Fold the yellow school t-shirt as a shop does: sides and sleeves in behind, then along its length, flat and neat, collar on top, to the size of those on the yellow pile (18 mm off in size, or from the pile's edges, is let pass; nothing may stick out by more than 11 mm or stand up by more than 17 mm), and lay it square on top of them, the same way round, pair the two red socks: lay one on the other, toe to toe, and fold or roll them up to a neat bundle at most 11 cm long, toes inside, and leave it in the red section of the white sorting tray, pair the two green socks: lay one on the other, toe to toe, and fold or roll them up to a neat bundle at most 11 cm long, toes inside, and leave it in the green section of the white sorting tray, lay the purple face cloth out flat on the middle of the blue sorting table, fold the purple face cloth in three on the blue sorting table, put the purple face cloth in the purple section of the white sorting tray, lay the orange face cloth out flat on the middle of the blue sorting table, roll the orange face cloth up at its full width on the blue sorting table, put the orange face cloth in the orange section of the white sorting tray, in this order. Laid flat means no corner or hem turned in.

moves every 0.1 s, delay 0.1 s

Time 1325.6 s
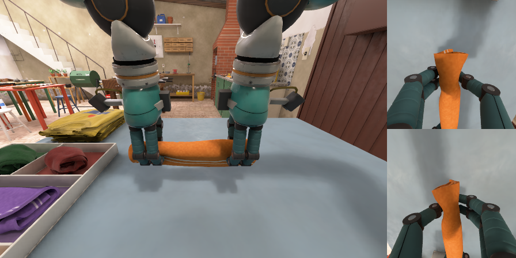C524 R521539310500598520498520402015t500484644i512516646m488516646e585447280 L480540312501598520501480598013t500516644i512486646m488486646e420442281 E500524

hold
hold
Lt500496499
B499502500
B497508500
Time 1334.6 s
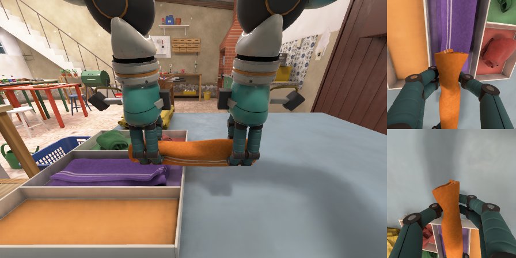C524 R521539310500598519498519402015t500484644i512516646m488516646e585447280 L480540311501598520501480598012t500515645i512486646m488486646e420441281 E500524

B498503500
B496508501
B494514501
B492519500
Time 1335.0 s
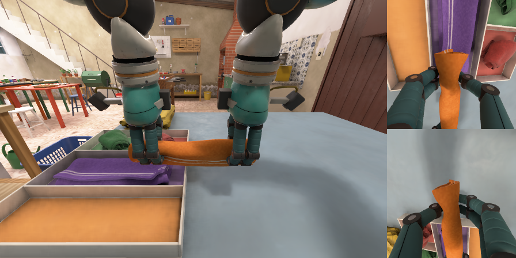C524 R521540310500598519498519402015t500484644i512516646m488516646e584447280 L480540311500598520501480598012t500515645i512486646m488486646e420441281 E500524

B490524500
B487528500
B486531500
B485534500
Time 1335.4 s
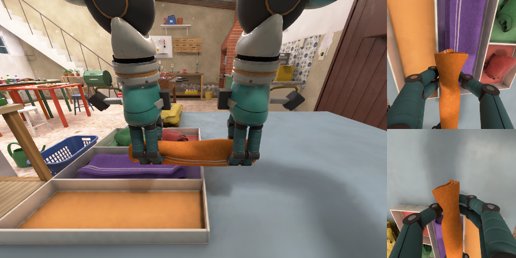C524 R521540310500598519498519402015t500484644i512516646m488516646e585447280 L480540311501598520501480598012t500515645i512486646m488486646e420441281 E500524

B484536501
B484536501
B484536500
B484535500
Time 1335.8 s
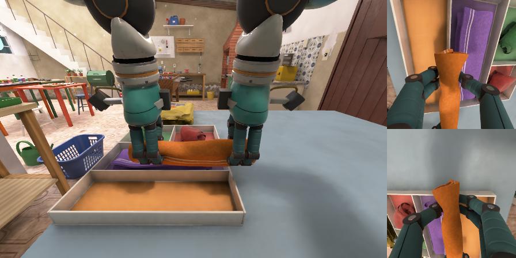C524 R521539310500598519498519402015t500484644i512516646m488516646e585447280 L480540311501598520501480598012t500515645i512486646m488486646e420441281 E500524

B485534500
B486531500
B488527500
B490523501
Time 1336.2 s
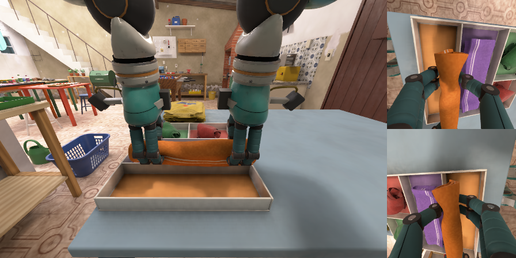C524 R521539310500598519499519402015t500484644i512516646m488516646e585447281 L480540311501598520501480598012t500515645i512486646m488486646e421441282 E500524

B492518501
B494513500
B496507500
hold
